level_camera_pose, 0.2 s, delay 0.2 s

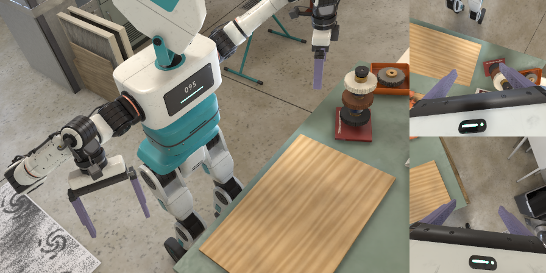R -345 827 520, 11 94 -32, -95 0 -32, 128. L 238 816 999, 0 100 0, 29 0 96, 128. Camera 1166, -11 72 68, 99 15 0
R414707380511594468405500468128 L560704500500600500529500596128

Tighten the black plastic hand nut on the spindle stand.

done
